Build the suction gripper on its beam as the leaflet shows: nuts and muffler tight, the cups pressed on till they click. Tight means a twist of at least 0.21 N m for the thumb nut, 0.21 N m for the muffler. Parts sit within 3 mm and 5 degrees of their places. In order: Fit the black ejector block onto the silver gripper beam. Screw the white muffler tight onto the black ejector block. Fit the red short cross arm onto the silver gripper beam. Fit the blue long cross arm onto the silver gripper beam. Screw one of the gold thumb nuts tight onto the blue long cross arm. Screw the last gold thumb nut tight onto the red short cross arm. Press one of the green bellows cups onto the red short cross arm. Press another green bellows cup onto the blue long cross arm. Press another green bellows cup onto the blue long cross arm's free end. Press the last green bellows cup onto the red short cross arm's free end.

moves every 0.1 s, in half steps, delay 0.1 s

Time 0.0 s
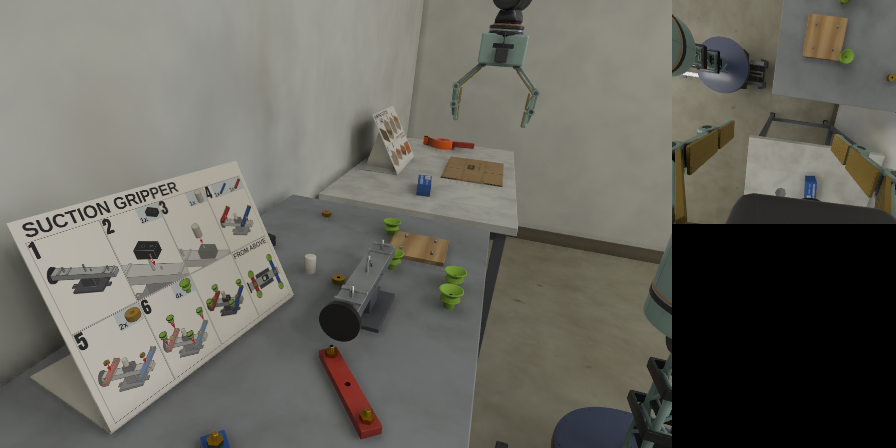C522 R614549578500600500405500532176e677380525

hold
B500495500
B500484500
B500469500
B500456501
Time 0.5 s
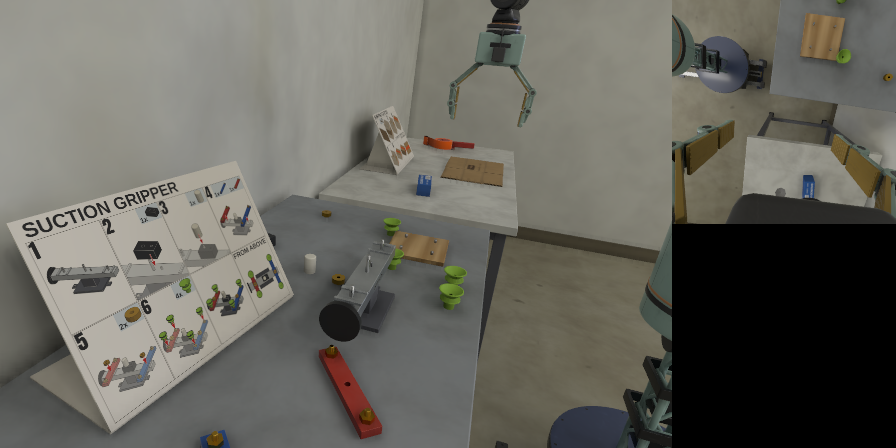C522 R611549579499600500405499532176e675380525

B499450501
B499450501
B500456500
B500467500
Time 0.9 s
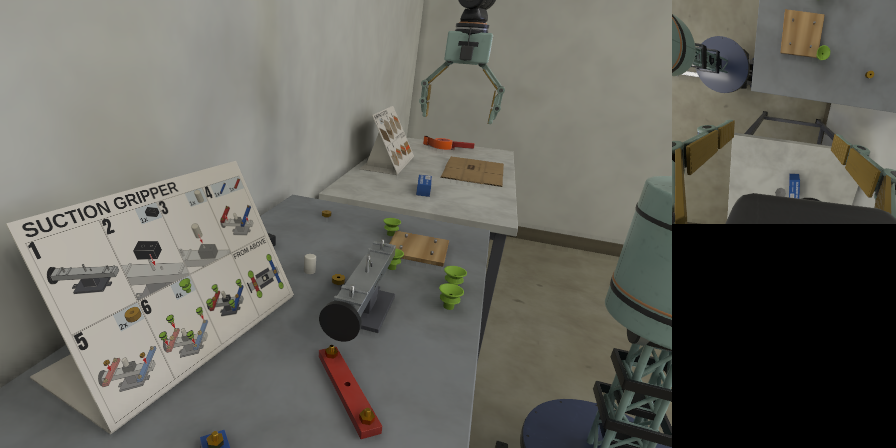C522 R591549586500600500405500532176e656380532

B500483500
hold
hold
hold
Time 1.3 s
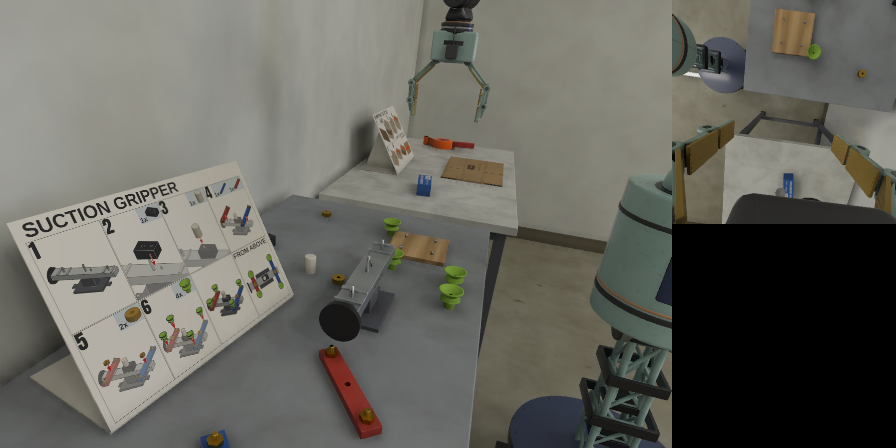C522 R584549588501600500405501532176e647380535

hold
hold
hold
R485506490500500500460
R466514480500504500460
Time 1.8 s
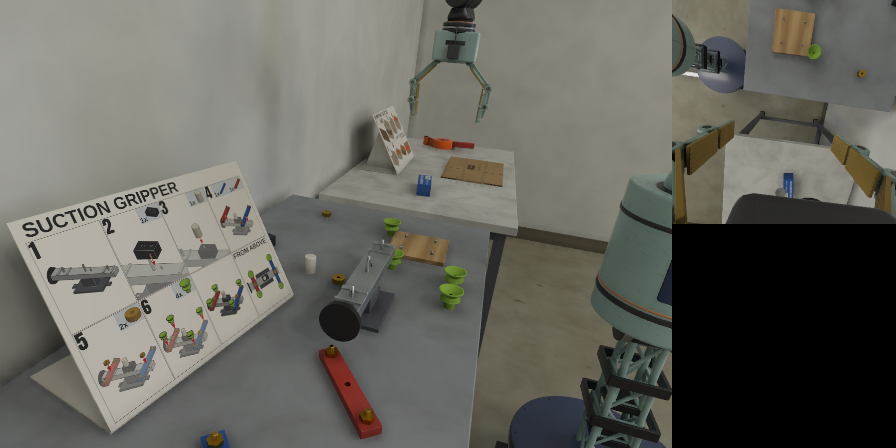C522 R585549588500600500405500532176e648380535

R442524465500510500460
R427532455500518500460
R419536450500526500460
R418538448500534502460
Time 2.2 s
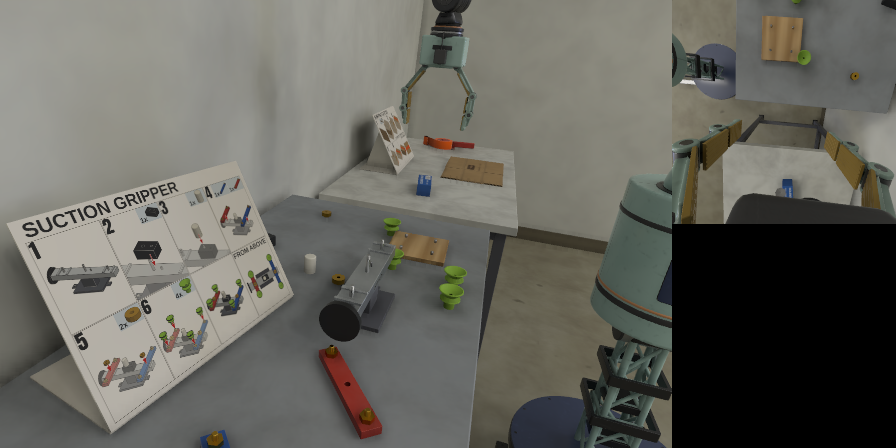C522 R574553582501600500408501539149e639383534

R417534450500536502460
R419534450500536504460
R419536450500536504460
R419536450500538504461
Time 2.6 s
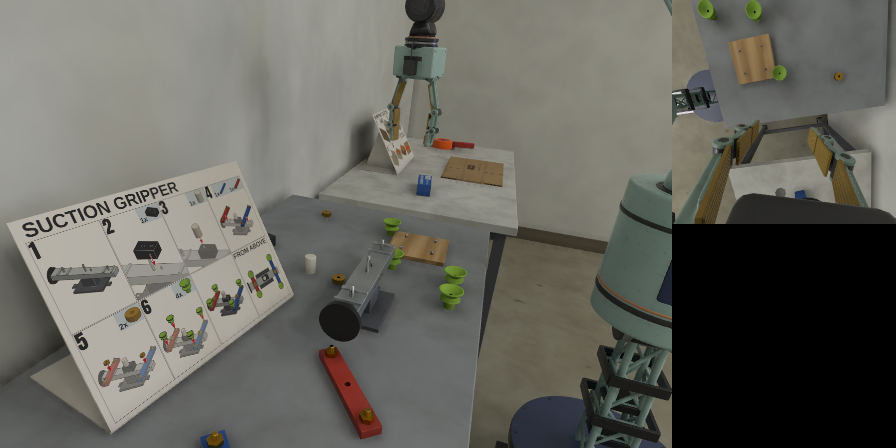C522 R556561571502600500421501562091e625391531

R417536450500538504500
R419536450500536504500
R421536450500536504500
R419536450500538504500
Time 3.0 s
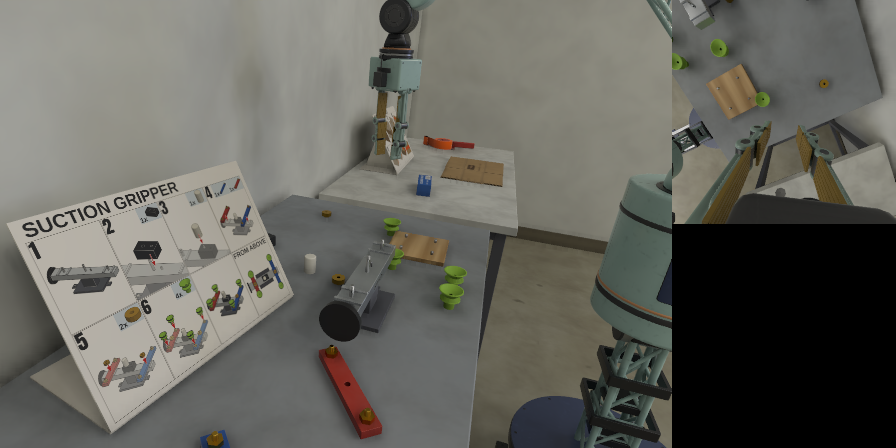C522 R539569560502600501442501581052e611399527

R419536450499538506500
R419536450499536506500
R419534450500536504500
R417536450500538504500
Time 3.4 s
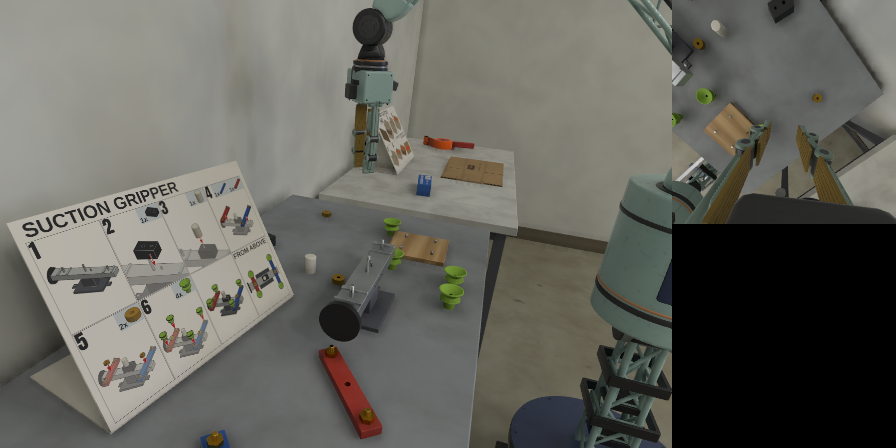C522 R522577550502600501466500594052e599408522

R419536450500538504500
R421536450500536504500
R419536452499536506500
R417538452499536506500
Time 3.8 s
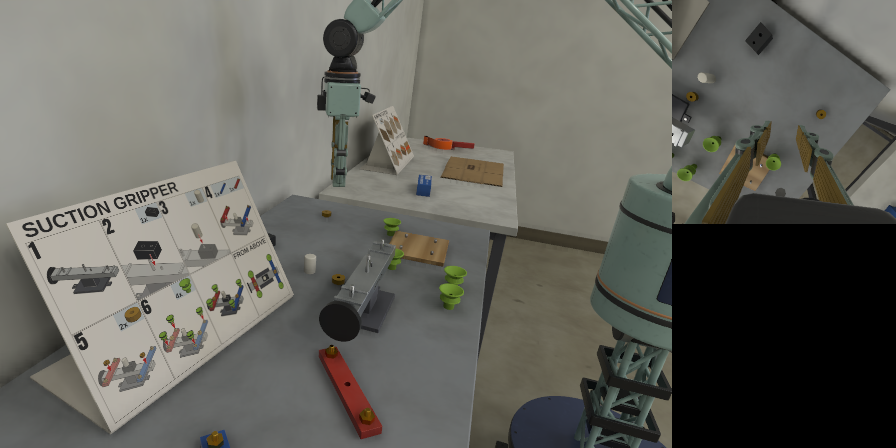C522 R505584539502600501494500600052e587420516

R419536452500538504500
R419536450500538504500
R419536450499536506500
R419536450499536506500
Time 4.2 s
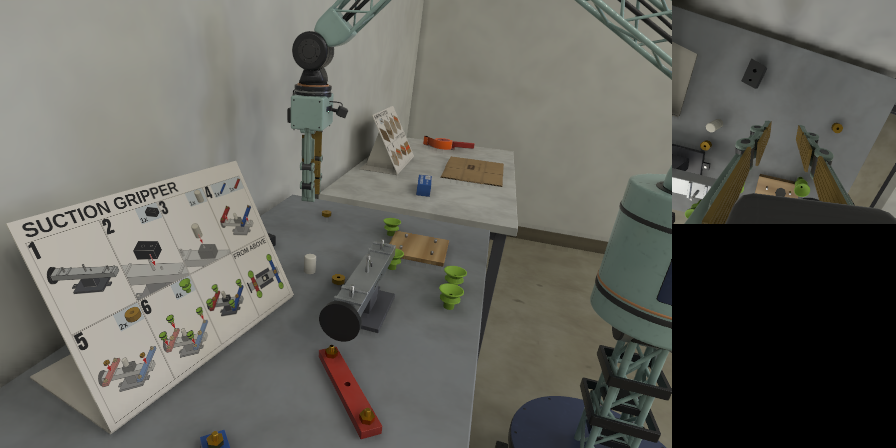C522 R487592528502600500522499598052e575433510

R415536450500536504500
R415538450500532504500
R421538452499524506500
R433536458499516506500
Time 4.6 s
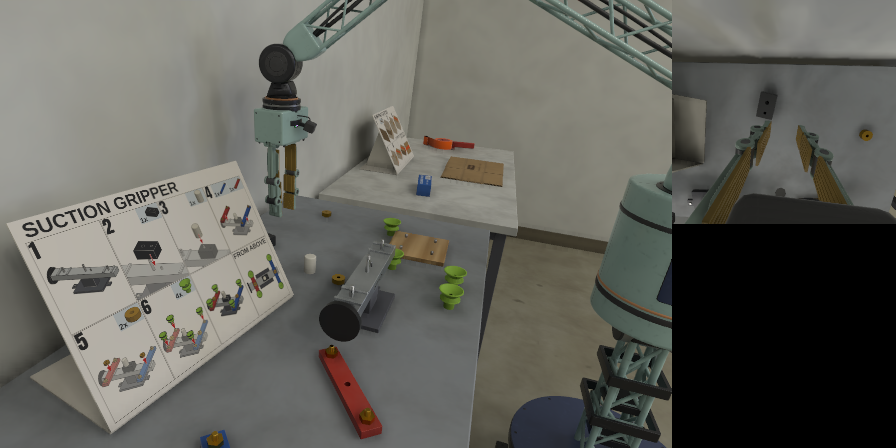C522 R470600517503600500546499589052e565449504

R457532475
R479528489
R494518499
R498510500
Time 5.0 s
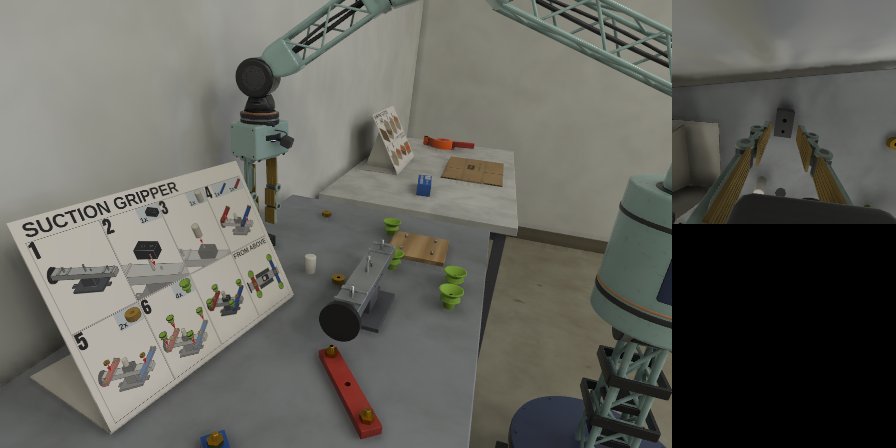C522 R460607511502600500553499585052e559462500

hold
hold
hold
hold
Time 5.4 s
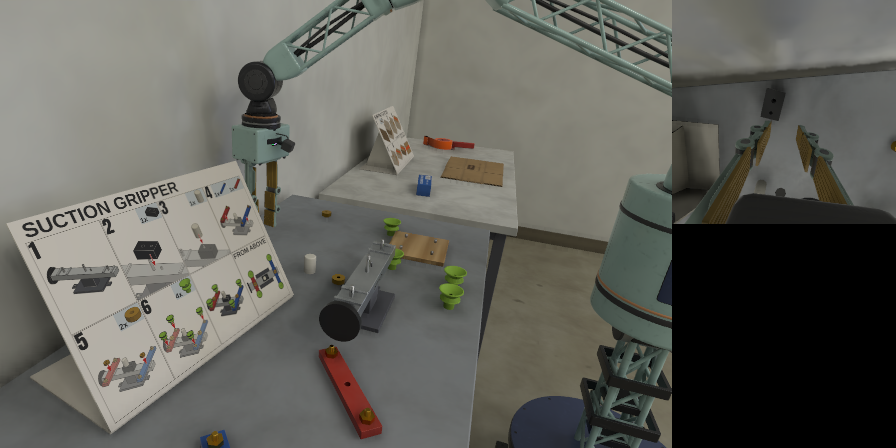C522 R460608511500600500553500585052e559461500

R480500498505506509500
R460500495510510515500
R451500492512510516500
R452506494512508516500
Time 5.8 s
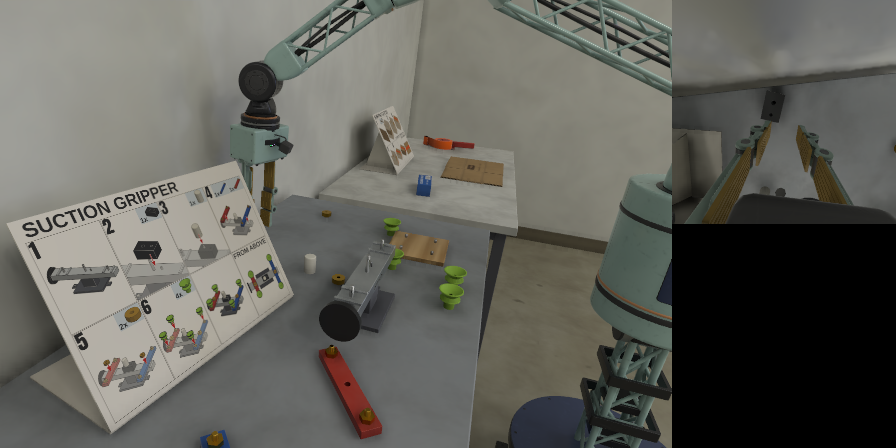C522 R456608511495600503556500583052e559461498

R470518498507506511500
R486528500503502506500
R494534503
R496534503
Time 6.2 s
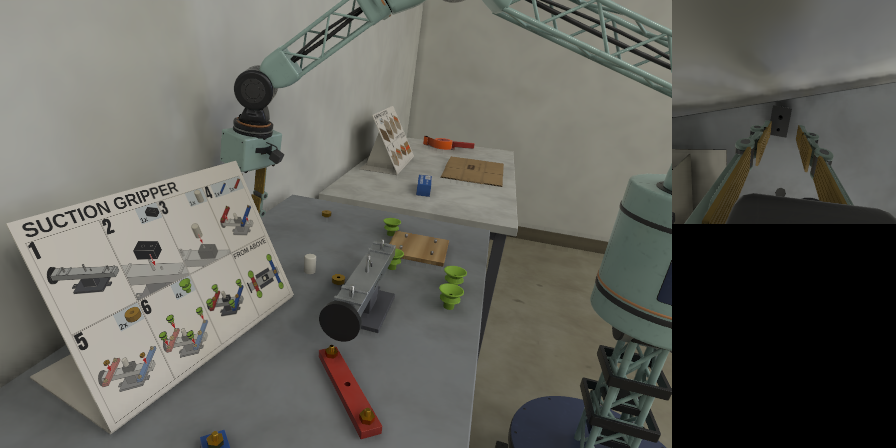C522 R449611510489599508559500581052e558464495

R500534504
R499536506502500500475
R502528504
R502520502
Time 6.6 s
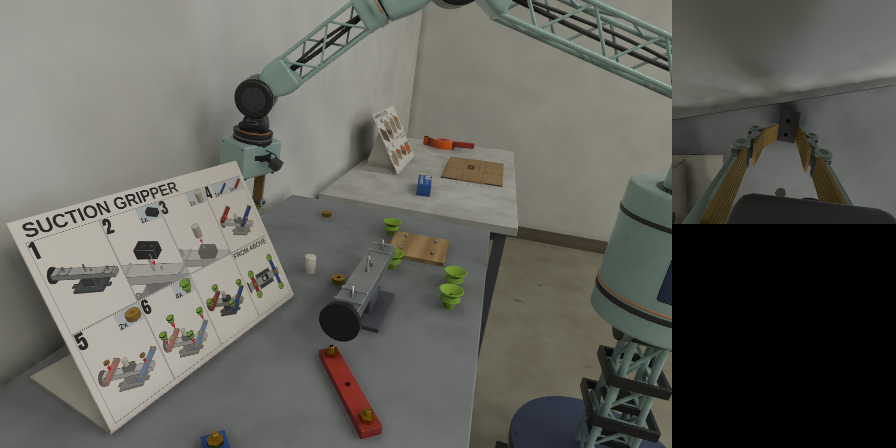C522 R448615511487599508559501581050e557467496

hold
hold
hold
hold
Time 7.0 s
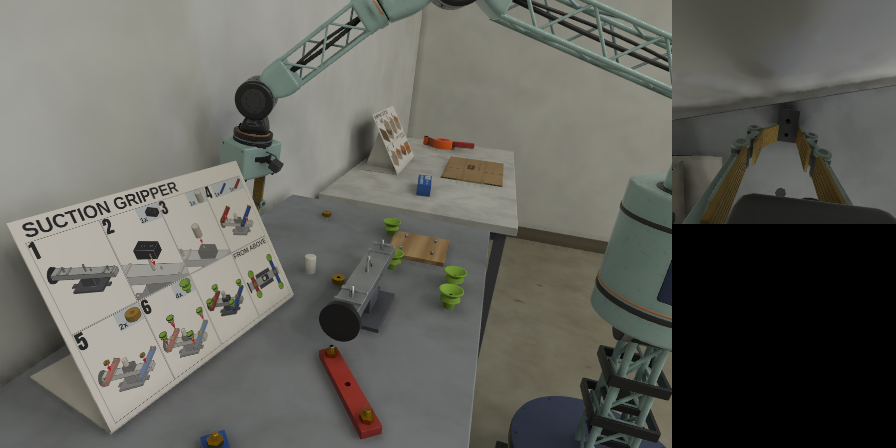C522 R448615511487599508559501581049e557467496

R498502500500500500500
hold
hold
hold
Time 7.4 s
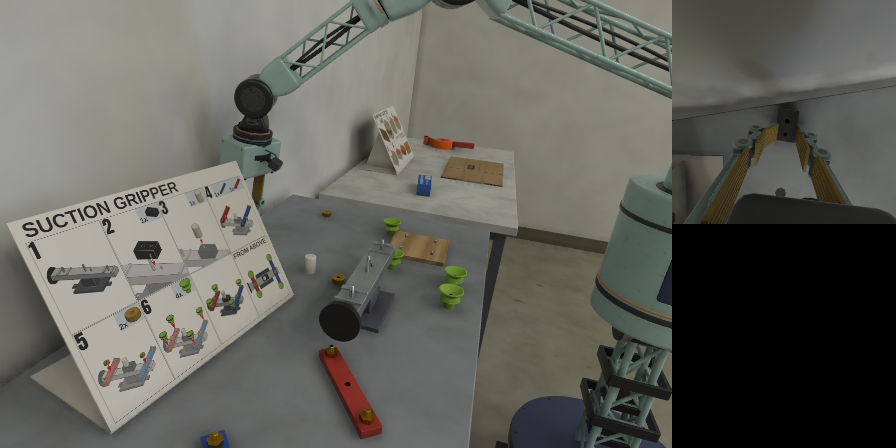C522 R448614511487599508559501581046e557466496

hold
hold
hold
R502528502502500498518
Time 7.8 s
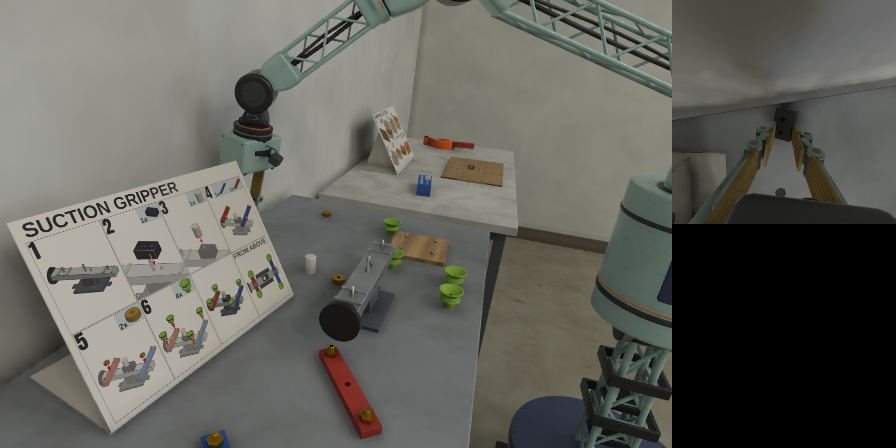C522 R448612510487599507559502581033e557465496

hold
hold
hold
R502514500504500500500
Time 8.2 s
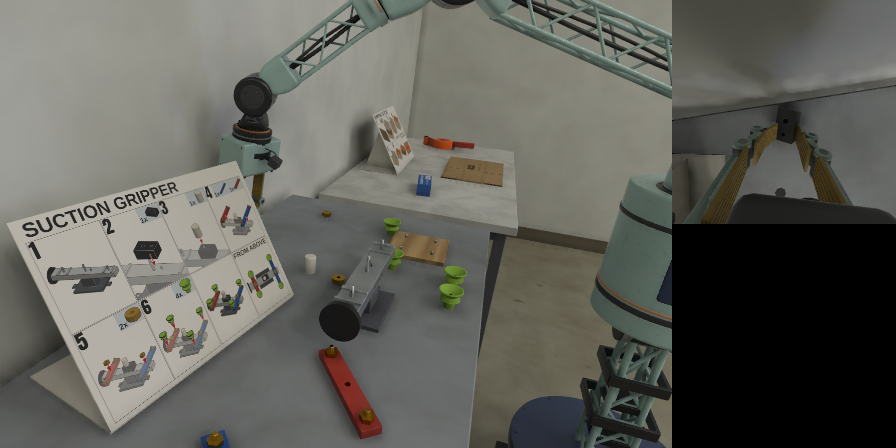C522 R447614511488599507559502581050e557466496

hold
hold
R504514500
R506514499502500498500
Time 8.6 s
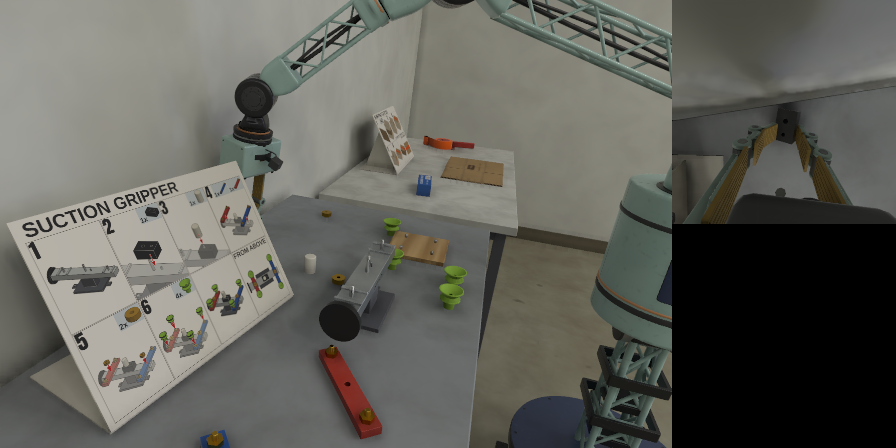C522 R447614511487599508559501581049e557466496

R508508499502500498510
R508502499502500496503
R508494501
R508490503
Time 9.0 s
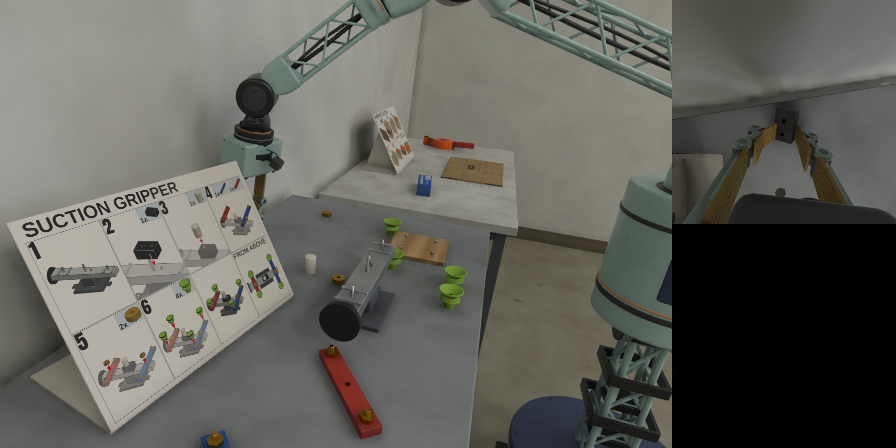C522 R449614510488599509559500581056e557465495

R509486505502504498500
R509488507502508498500
R505492507
R503496504
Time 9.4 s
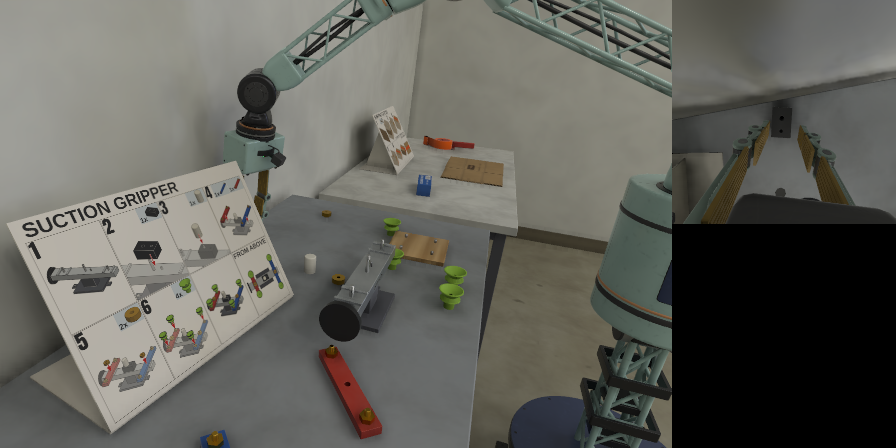C522 R450611512489599510562499579058e558463495

R502498502
R500498500500502500500
hold
R500500500
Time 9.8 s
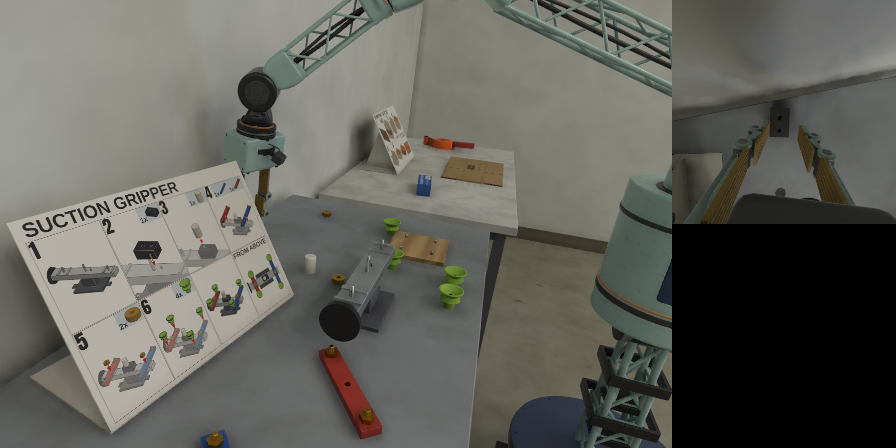C522 R451611512489599510563499578058e558462495

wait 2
R497500496500488500500
R491500491498480500500
R491502491498484500500
R495504495500494500497
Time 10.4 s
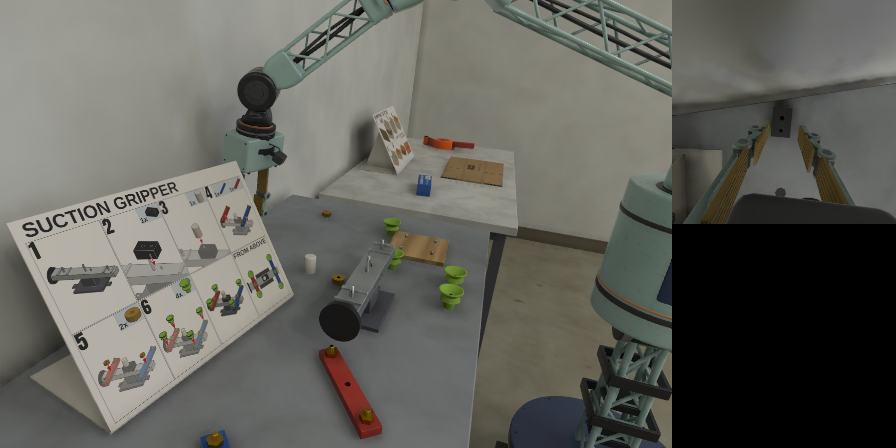C522 R450611511488599509557499582058e558463495

R498510498
R498516500500500500496
R498522502
R498524502
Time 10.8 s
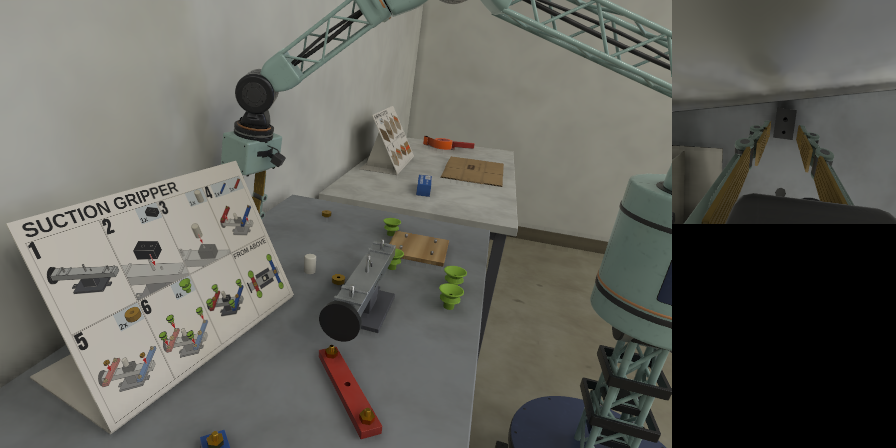C522 R449613510488599508554499584054e557465495

R498520502
R498516502
hold
R500504500500500502497
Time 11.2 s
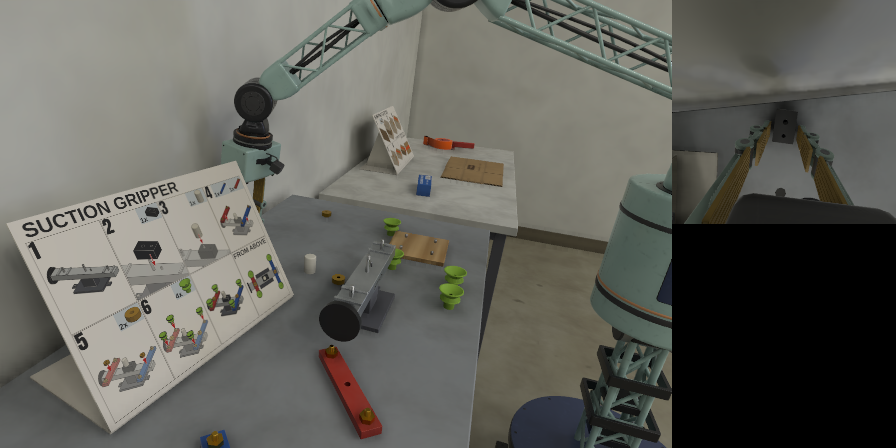C522 R448617511489599508554499584054e556468496

hold
R500500500500500500475
R500500500
R500502500
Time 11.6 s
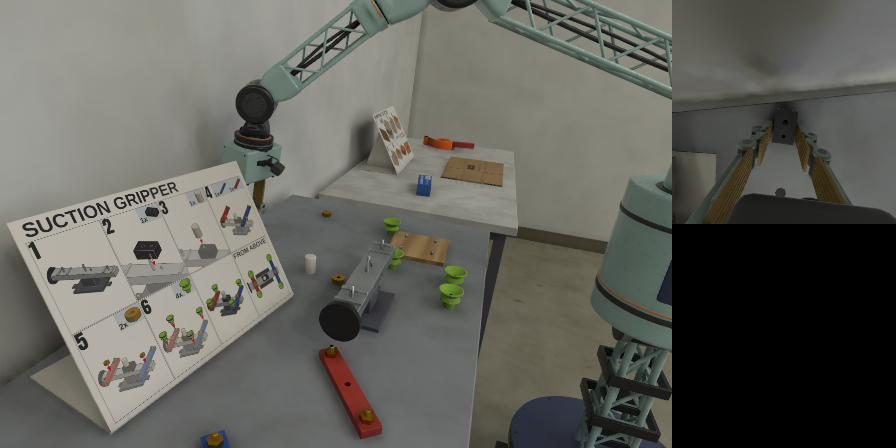C522 R448617511488599508554500584042e556468496

hold
hold
hold
R502484498
R509464493500498500500
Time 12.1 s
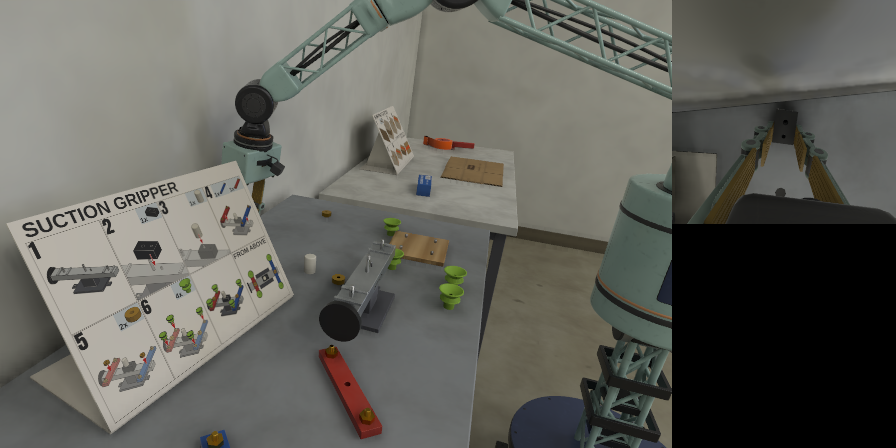C522 R449617511488599508554499584039e556468496

R529454475500488500500
R554462456500476500500
R571466442500460498500
R582460437500448496500
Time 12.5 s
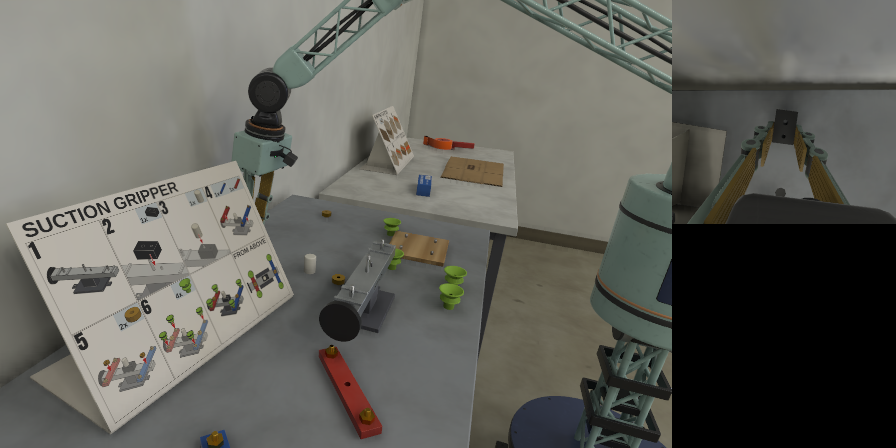C522 R456610504485599507543500590039e561456493

R585460434499440494500
R583464433497438494500
R583464433497438492500
R582462435499438494500
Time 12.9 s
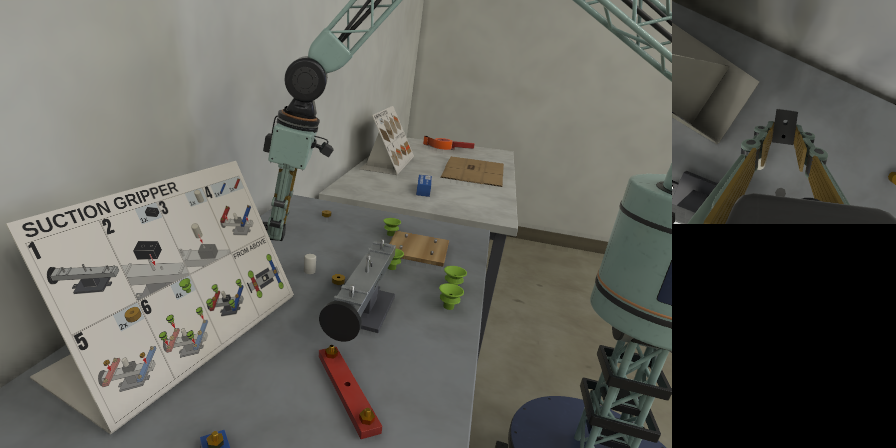C522 R474601490483599501500499600039e571436487

R583462433499438494500
R585462434497438494500
R583464433497438494500
R583462433497436494500
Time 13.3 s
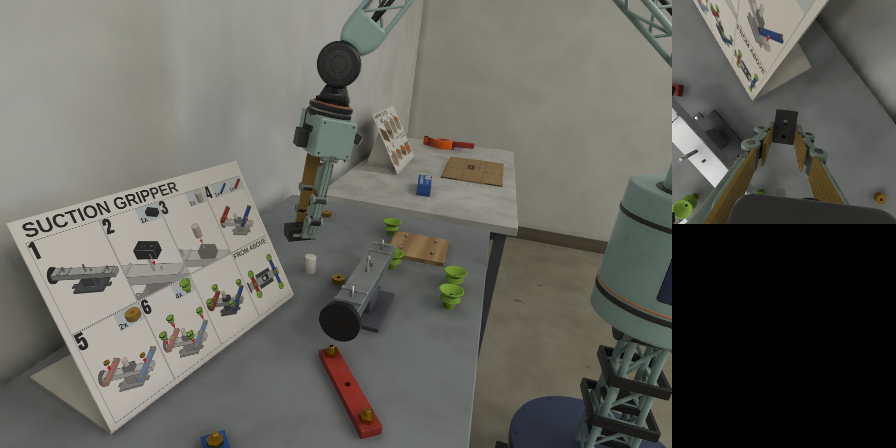C522 R492593476485599495456498590039e580422482

R583462431499436494500
R583462433499438494500
R583464431499438494500
R580466435499440494500
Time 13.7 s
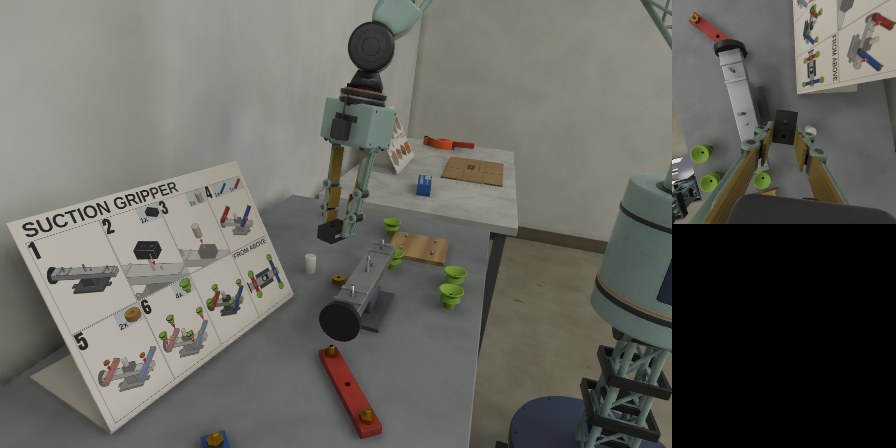C522 R510585462489599490420498560039e590410476

R571474442497454494500
R558486455497470496500
R534506472497484496500
R514520486
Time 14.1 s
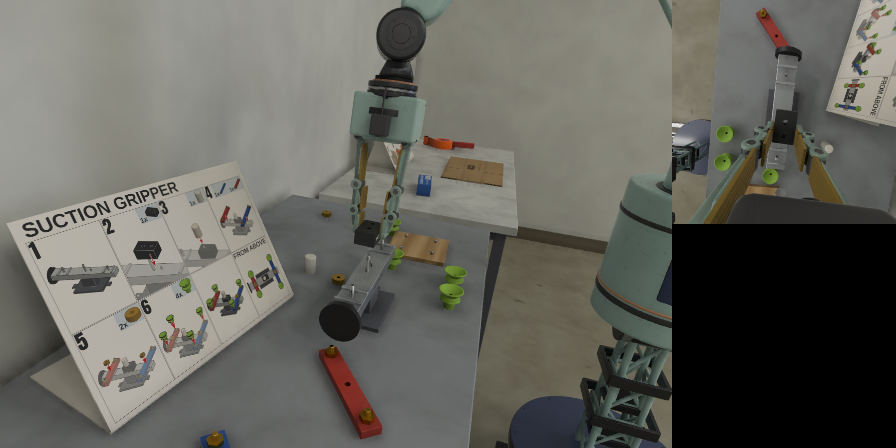C522 R524581450494599487406499534039e598403470

R502520496498498496500
R500510500
R500502500
hold
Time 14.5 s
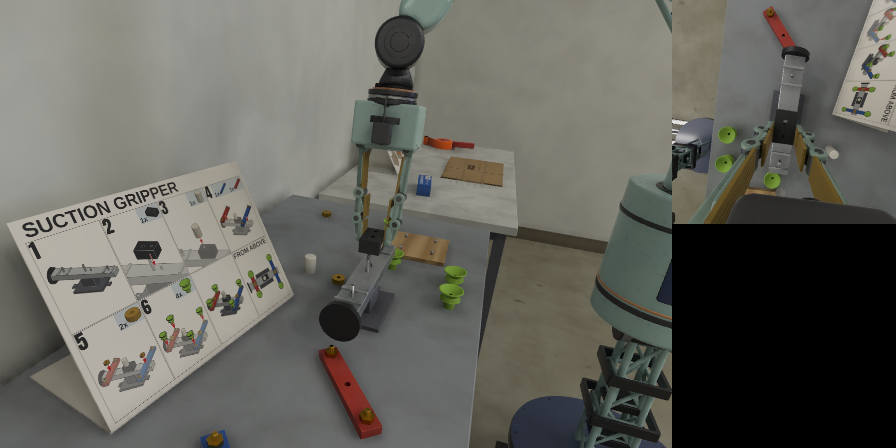C522 R525584449496599486405501532039e597405469

hold
R500500500
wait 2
R498502500
R494506499500502500500
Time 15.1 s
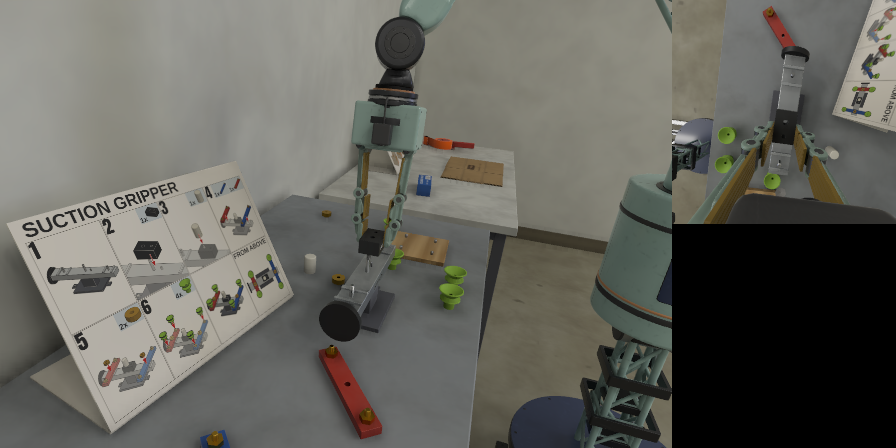C522 R525585449496599486405501532039e596405469

R494508499
R496508500
R500508500500500502500
R500510500
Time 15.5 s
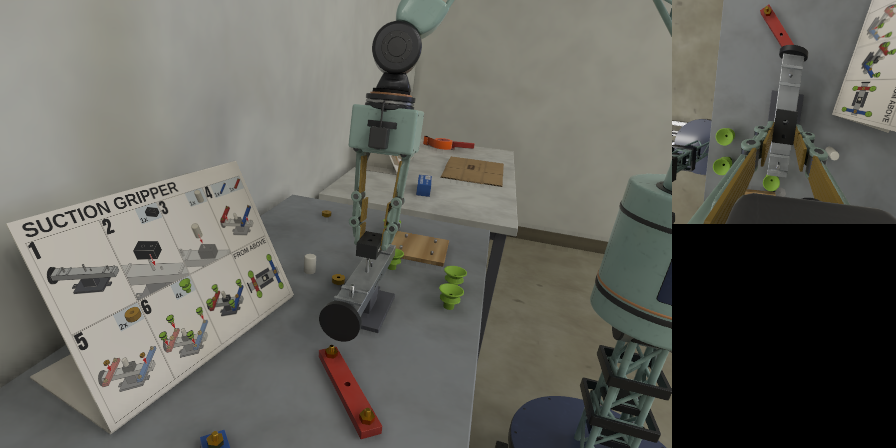C522 R524586449496599487406501533039e595406469

R500510500
R500510500
R500510500
R500510500
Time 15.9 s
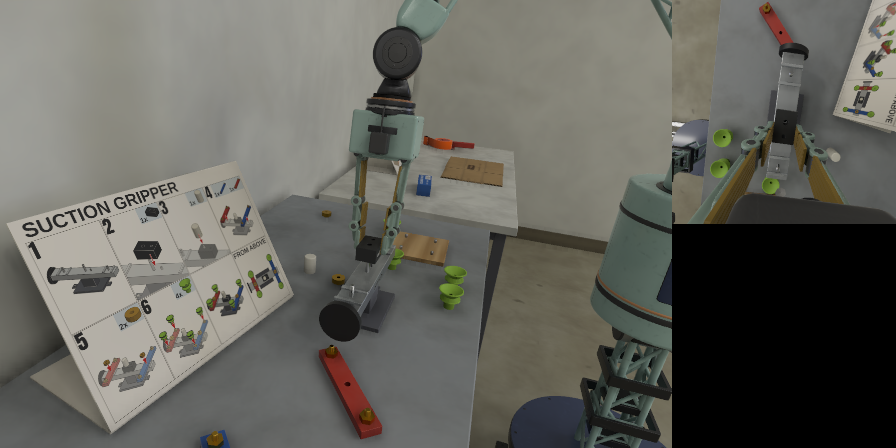C522 R524589449495599487406500533039e594407469

R500512500
R500512500
R500510500
R500510500
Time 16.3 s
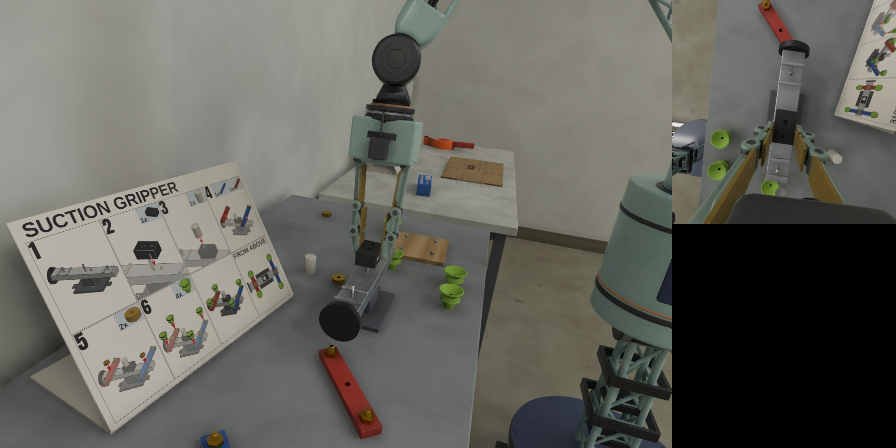C522 R524591449496599487406500533039e592409469

R500510500
R500510500
R502510500
R500510500
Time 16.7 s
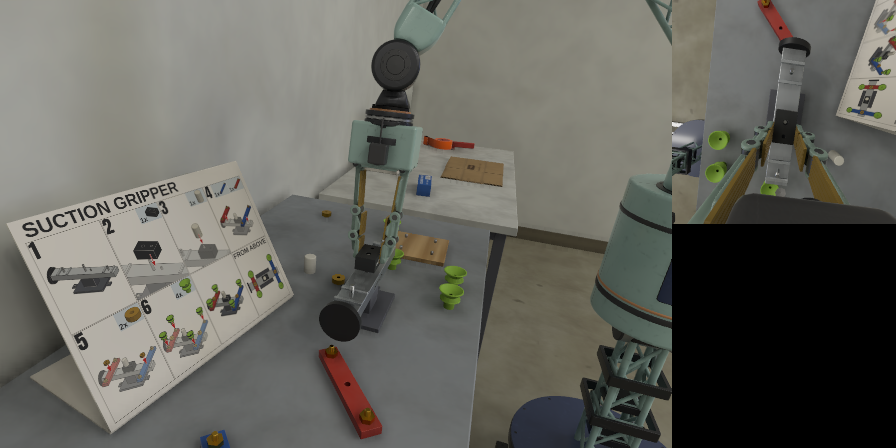C522 R524594449495599487406500533039e591410468

R500510500
R500510500
R500510500
R500508500
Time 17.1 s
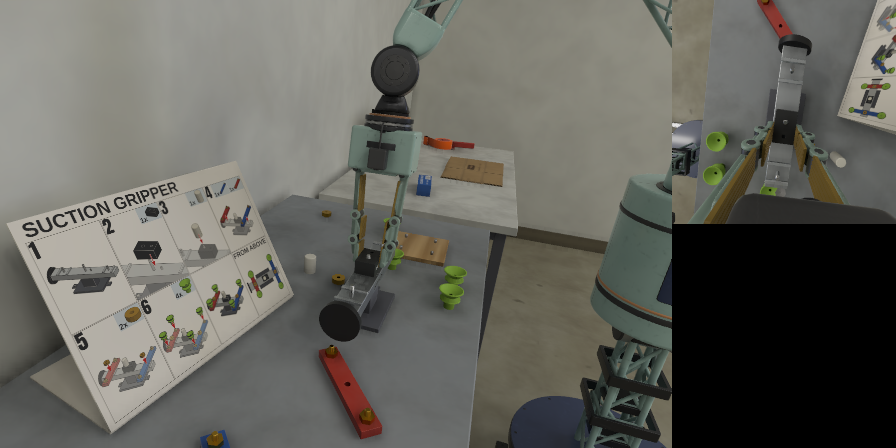C522 R524596449495599486406500533039e590412468

hold
R500500500
hold
hold
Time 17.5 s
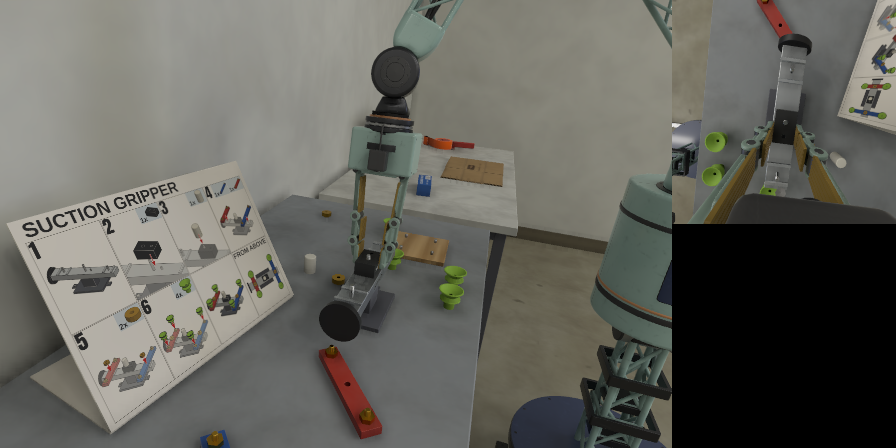C522 R524596449495599487406500533039e590412468

hold
hold
hold
R500500500500500500512
hold
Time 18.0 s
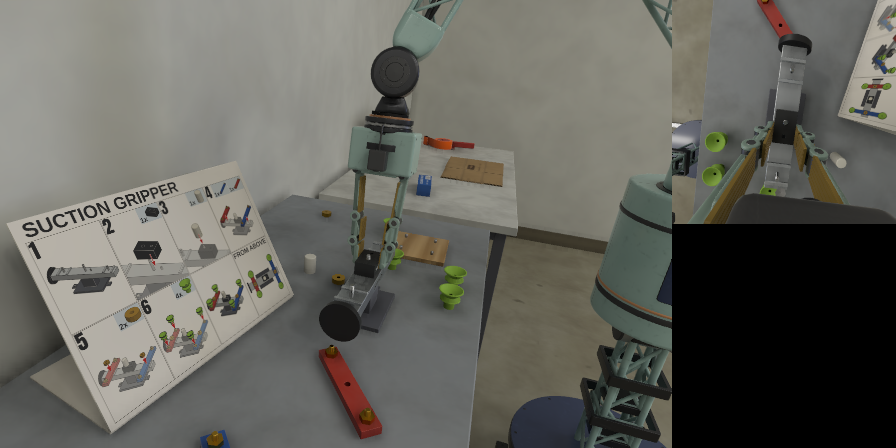C522 R524596449495599486406500533039e590412468

hold
hold
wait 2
R500478502
R498456504
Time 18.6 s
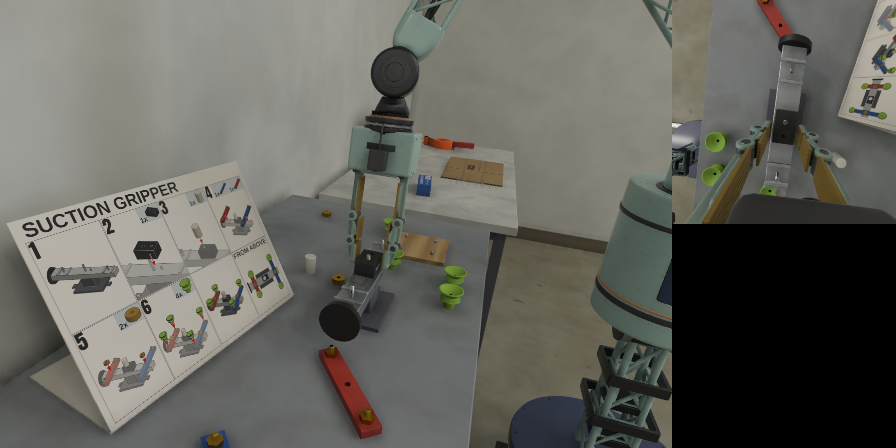C522 R524596449495599486406500533051e590412468

R491442511
R477450521502498498500
R457478541504492497500
R441504555506486497488
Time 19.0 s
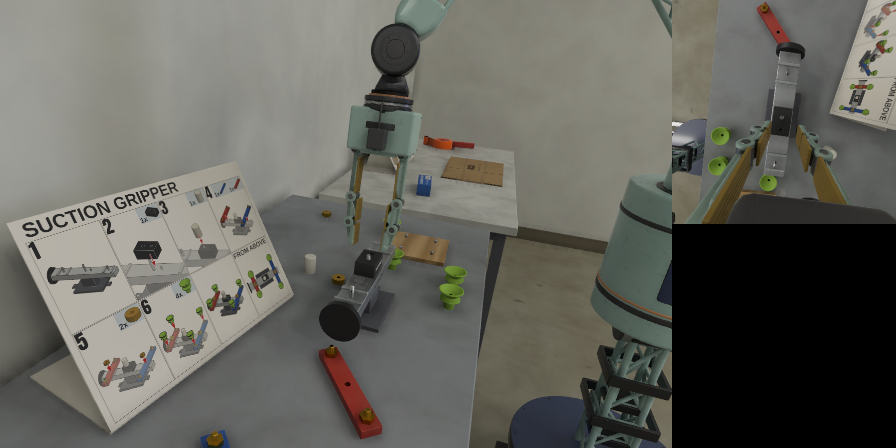C522 R522586452495599487405500533051e595407470

R430528566508482497500
R427538570510482497500
R425542572512482499500
R425544572512482501500
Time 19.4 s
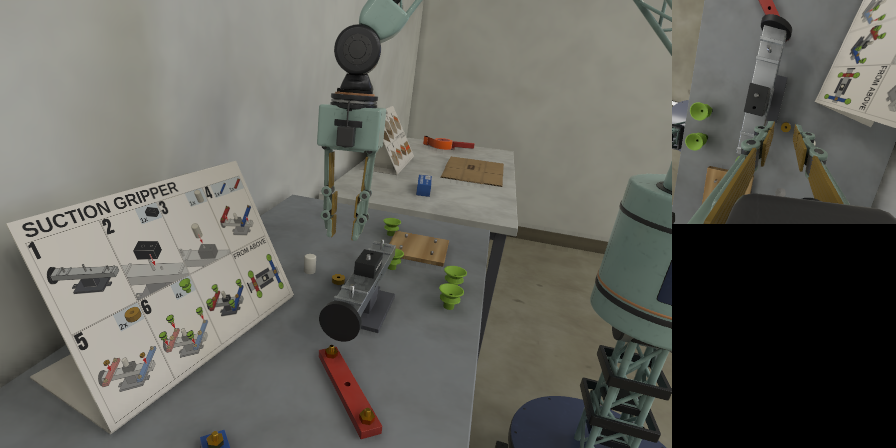C522 R508589465500600492402502521039e585416476

R436546561512482503500
R452552549510486503500
R473548527507492505500
R489538511
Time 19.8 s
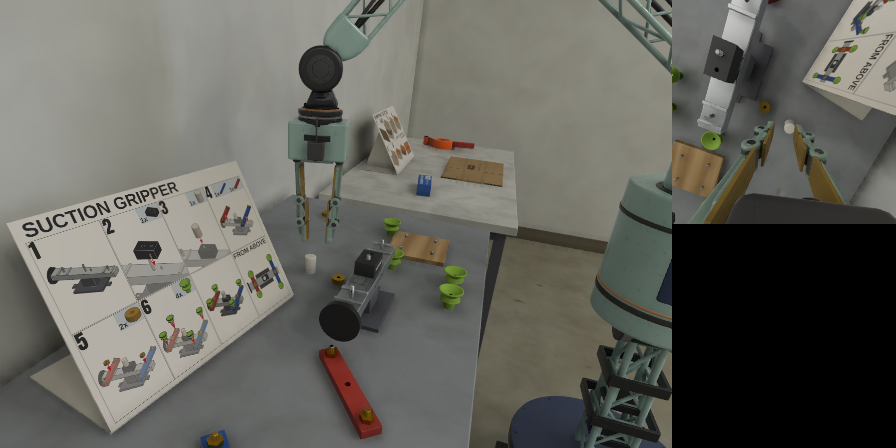C522 R495599478502600498400502509039e575430481

R498520500
R500512498
R500506500502500502500
hold
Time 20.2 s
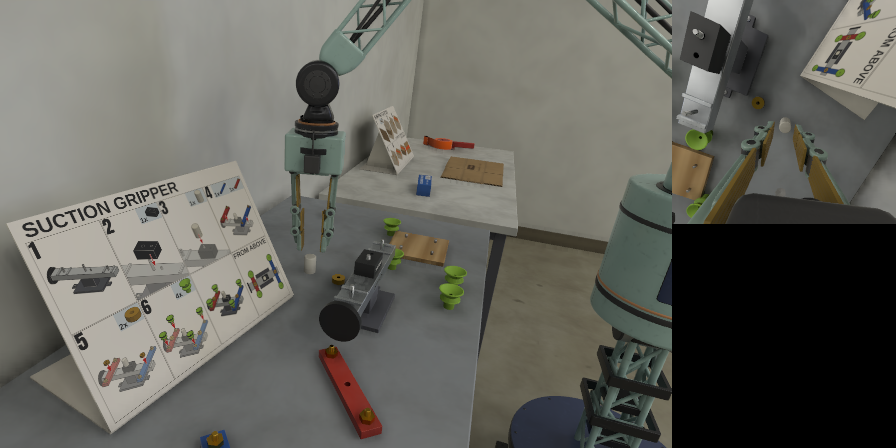C522 R493605479500600500400500507039e573433481

hold
hold
R498516500
R496532502
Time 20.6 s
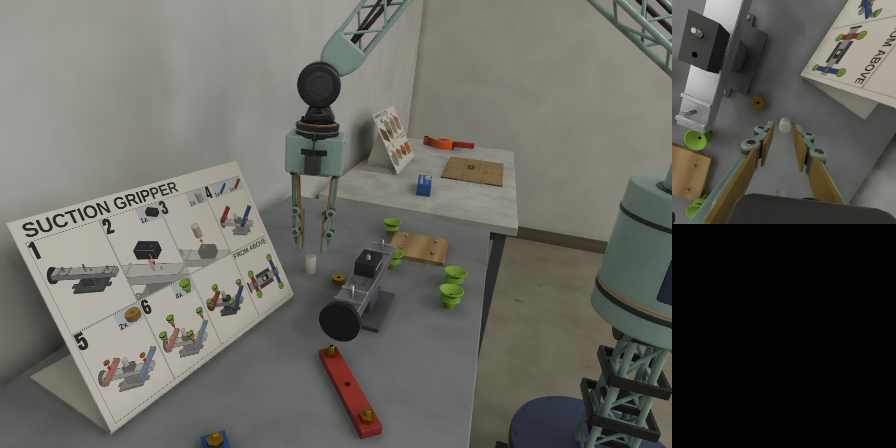C522 R493605479500600500400500507039e573433481

R496544503
R498540502
R500532500
R500522500
